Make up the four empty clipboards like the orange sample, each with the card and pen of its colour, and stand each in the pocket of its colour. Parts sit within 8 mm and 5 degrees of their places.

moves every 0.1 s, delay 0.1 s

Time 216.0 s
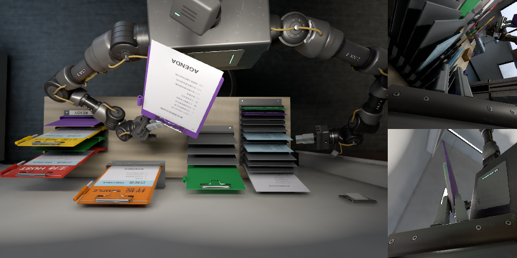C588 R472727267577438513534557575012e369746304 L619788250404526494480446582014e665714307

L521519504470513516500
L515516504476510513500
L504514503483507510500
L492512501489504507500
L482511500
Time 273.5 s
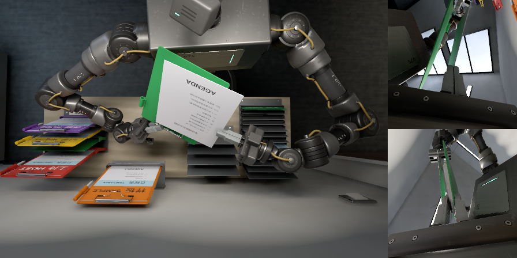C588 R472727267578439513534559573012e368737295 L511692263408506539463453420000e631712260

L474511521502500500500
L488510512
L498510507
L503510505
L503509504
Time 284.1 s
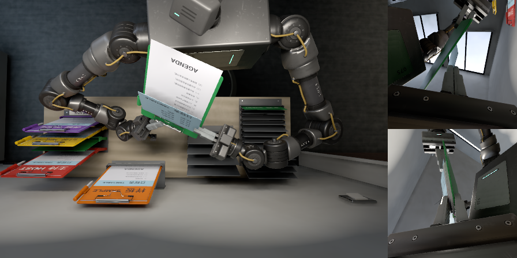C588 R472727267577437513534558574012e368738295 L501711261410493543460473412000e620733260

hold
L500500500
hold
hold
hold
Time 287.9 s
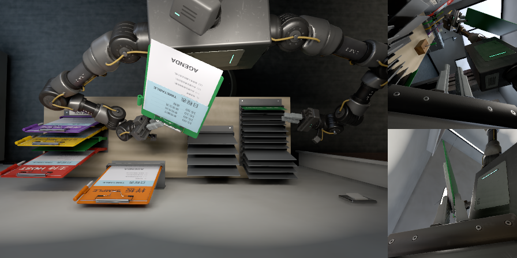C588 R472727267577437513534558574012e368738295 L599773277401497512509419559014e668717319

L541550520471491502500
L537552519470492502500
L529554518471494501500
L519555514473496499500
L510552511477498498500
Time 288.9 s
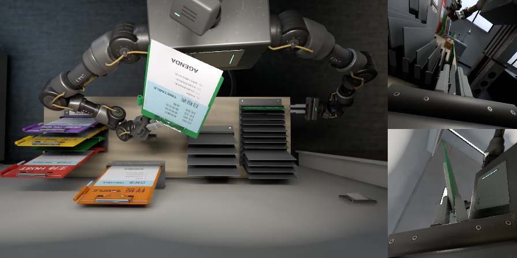C588 R472727267577437513534558574012e368738295 L618811288400500501501474597014e660741319

hold
L492500499
L484500499
L480500499
L483500500500500500486
L489500500
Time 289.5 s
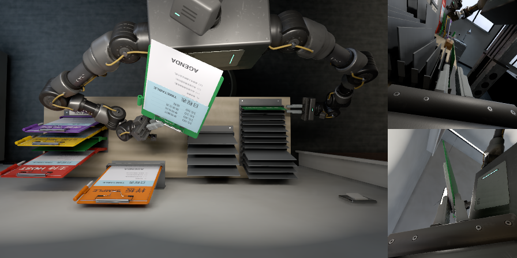C588 R472727267577437513534558574012e368738295 L611811288400500501501474597014e660740319

hold
hold
L501498499
L500488497
L500475495
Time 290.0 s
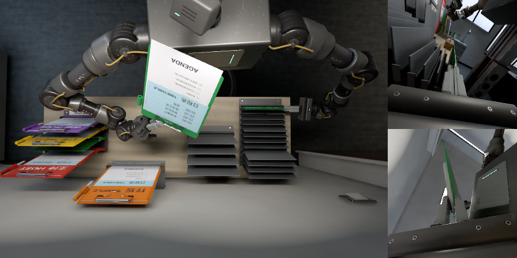C588 R472727267577437513534558574012e368738295 L610809288400500501501474597000e661738319

L500463493499500500500
L500455491498500500500
L499448490498500500500
L498446489
L494449487504500501500
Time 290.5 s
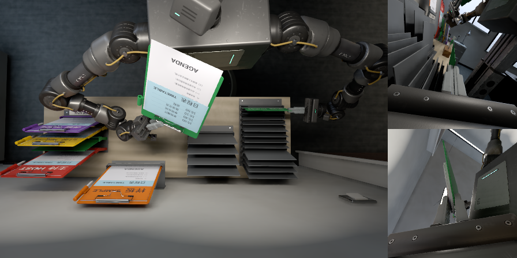C588 R472727267577437513534558574012e368738295 L610787283400501501501476597000e668720322

L487456485510500502500
L478463481519500502500
L470467477527500503500
L463467473534500503500
L458465471538500504500
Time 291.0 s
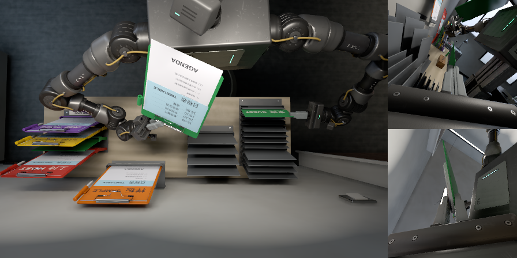C588 R472727267577437513534558574012e368738295 L600769274400498501502448586000e669714325

L457463469540500504500
L456464469540500503500
L456463469541500503500
L456463469540499504500e494507478
L457464469540499504500
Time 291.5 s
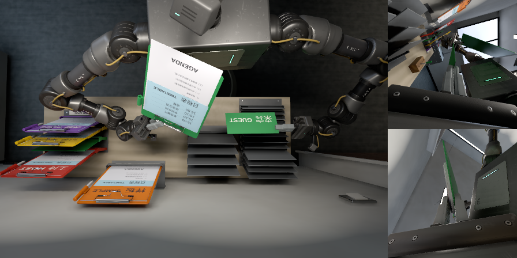C588 R472727267577437513534558574012e368738295 L578751259400493498506406532000e667717317

L456464469540500504500
L456464469541500503500
L456464469541500503500
L455463469541500503500
L454464470540500503500
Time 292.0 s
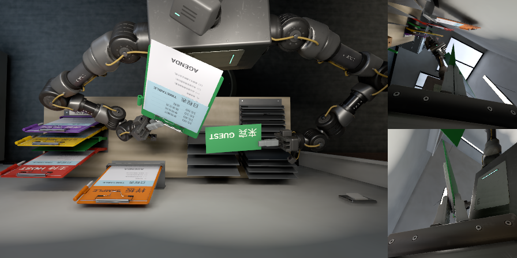C588 R472727267577437513534558574012e368738295 L556733244401491493511407464000e661722302

L451466476540503501500
L448469486539506500500e474497452
L444474499535511497500
L443479512530515496500
L444485524525519495500
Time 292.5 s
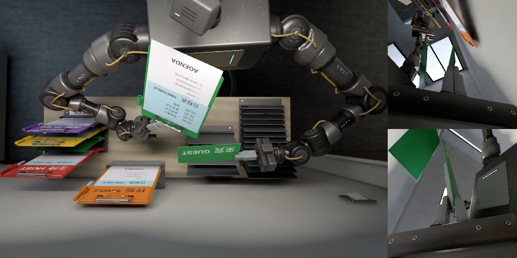C588 R472727267577437513534558574012e368738295 L527716238400497503499453412000e647721278

L446490532521521495500
L450494536517521495500
L455495535515520495500
L465496528511517496500e464497473
L475498521508512497500e472497481
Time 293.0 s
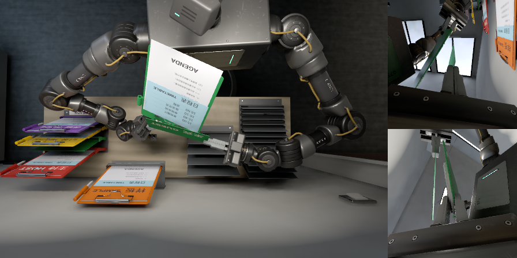C588 R472727267577437513534558574012e368738295 L504713253406500534467480408000e626721259

L488503513504506499500
L498507508502502500500
R502499501 L503510505
L503510504
hold
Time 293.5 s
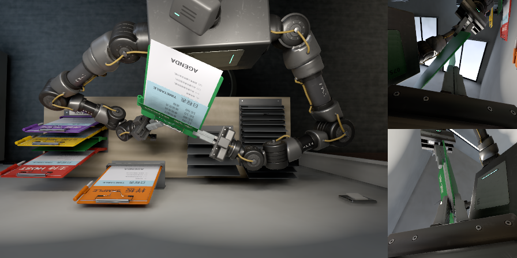C588 R472727268577437513534558574012e368738295 L500716259409499541459486410000e623723258

L500502501
hold
hold
hold
L501500500500500500510
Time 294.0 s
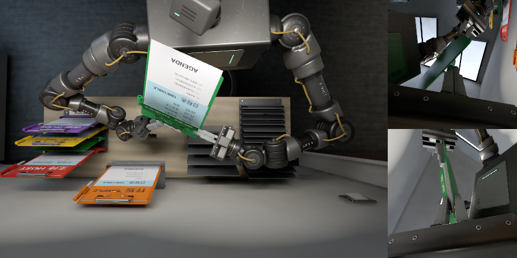C588 R472727268577437513534558574012e368738295 L500716259409499541459486410000e624723258

L500500500500500500508
hold
hold
L505498499
L514494495
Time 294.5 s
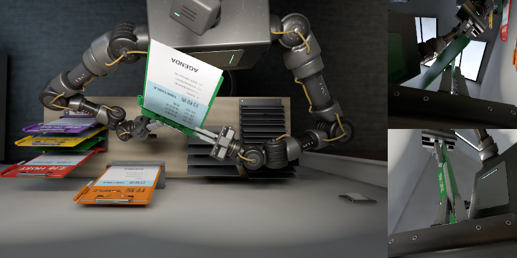C588 R472727267577437514534558574012e368738295 L501716258409500541459486410006e624723258

L517489489499500500506
L513485483
L504484481498501501500
L496486482495503503500
L491491488490505506500
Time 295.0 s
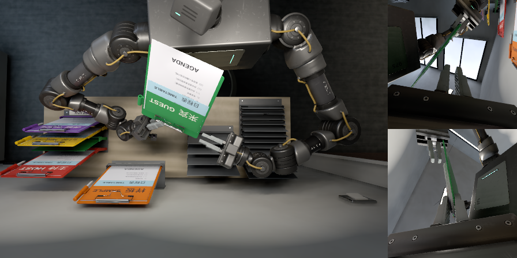C588 R472727268577437513534558574012e368738295 L505710251410500543458482411012e625718258

L488496496484508510500
L486500503478510514500
L484503507473512517500
L482504508470514519500
L480504509468515520500
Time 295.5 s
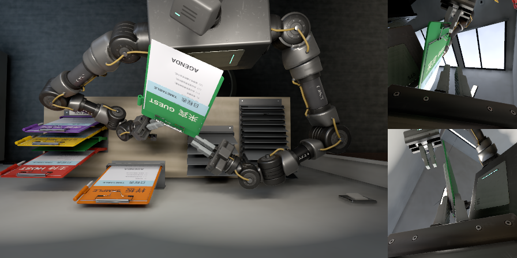C588 R472727268577437513534558574012e368738295 L498710252420498559453440435012e612714250

L479505509467515520500
L480505509468514520500
L482504509468514520500
L482504509468514520500
L481505509468515520500
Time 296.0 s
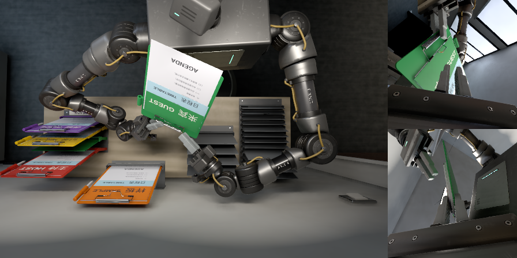C588 R472727267577437513534558574012e368738295 L488712256436511576472404491012e594698244

L480505509468515519500
L480505509468514520500
L481505508468514520500
L483505508471513518500
L485503507474512516500
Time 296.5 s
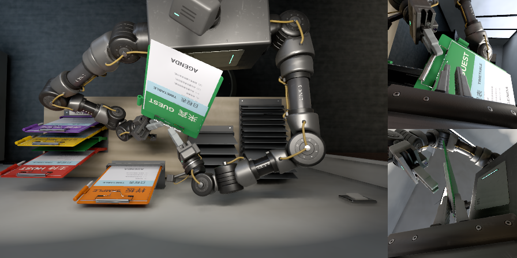C588 R472727268577437513534558574012e368738295 L477715260449536578513414549012e577679244

L488503505479510513500
L491502503484507510500
L495502502490504506500e492485505
Le496491503
L500500501
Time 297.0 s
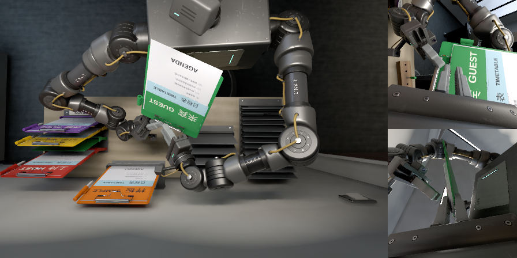C588 R472727268577437513534558574012e368738295 L474716262451546574529428563012e571669247

hold
hold
L503504505
L505510510
L506512513
L506511512
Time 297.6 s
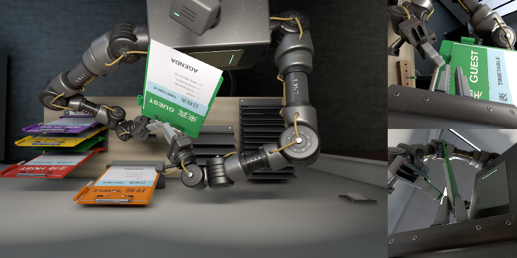C588 R472727267577437513534558574012e368738295 L475719264451545574528428563012e573669246

L504507508
hold
hold
L500500500500500500488
hold
hold
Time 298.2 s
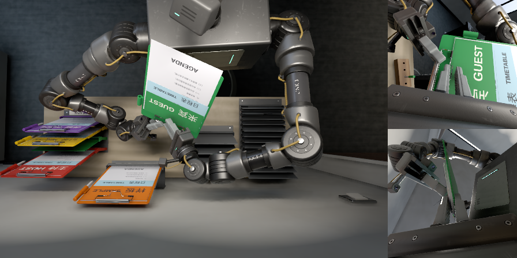C588 R472727267577437513534558574012e368738295 L476721267451545574528428563012e574669246

hold
L500499499
L498498495
L496497490
L494496486
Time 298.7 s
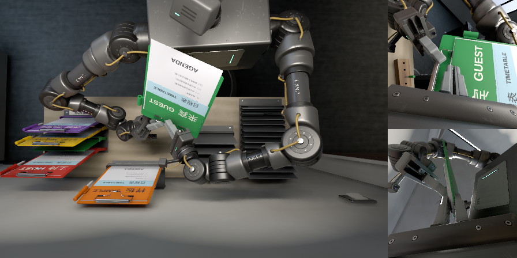C588 R472727267577437513535557574012e368738295 L476721266452545575529427562003e572670246

L493495484
L493495484
R502500504500498501500 L494495485
L496496488
L497496491
